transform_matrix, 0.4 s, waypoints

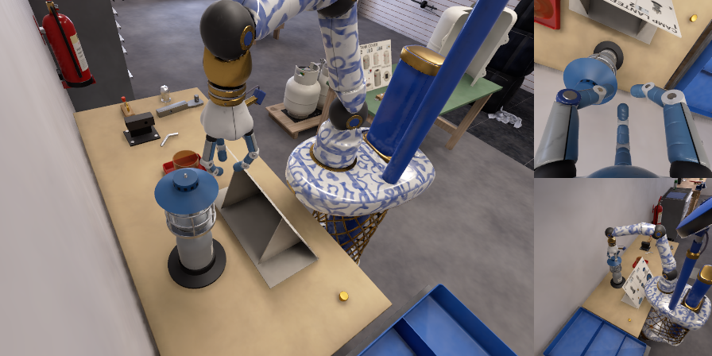R 484 155 441, 0 0 -100, 0 100 0, 28, tips 0 -24 145, 18 11 144, -18 10 144. Base. Camera 616 558 839, -35 -61 -71, -91 40 10
matrix: -1.000 -0.004 0.005 0.484 -0.004 1.000 0.000 0.155 -0.005 0.000 -1.000 0.441; gripper: 0.028; thumb: 0.000 -0.024 0.145; index: 0.018 0.011 0.144; middle: -0.018 0.010 0.144
base: 0.000 0.000 0.000

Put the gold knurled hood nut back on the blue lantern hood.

matrix: -1.000 -0.004 -0.001 0.362 -0.004 1.000 0.002 0.244 0.001 0.002 -1.000 0.421; gripper: 0.041; thumb: 0.000 -0.029 0.147; index: 0.025 0.014 0.147; middle: -0.025 0.014 0.147
